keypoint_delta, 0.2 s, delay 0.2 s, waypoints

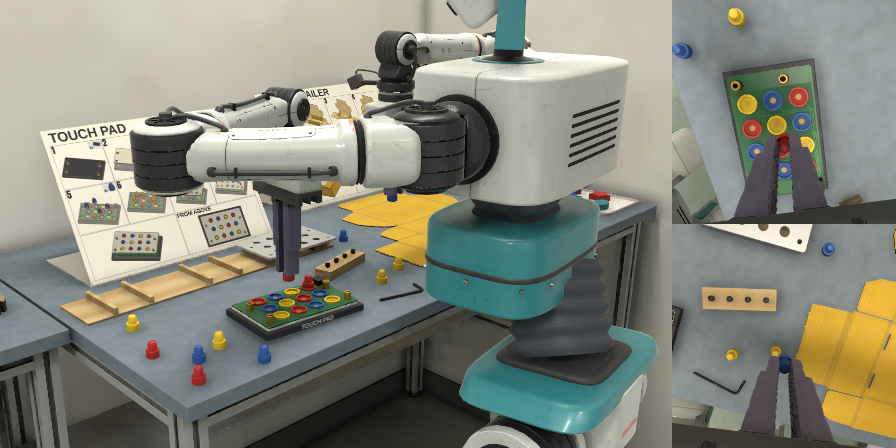R 109 378 1412, 0 100 1, 63 -1 77, 12. L -79 448 1183, 0 100 0, -61 0 79, 12. Base. Camera 1354, 0 30 95, 100 0 0

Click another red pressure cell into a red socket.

R500500500507500509492500491 L522524507507500492493500510 B500500500
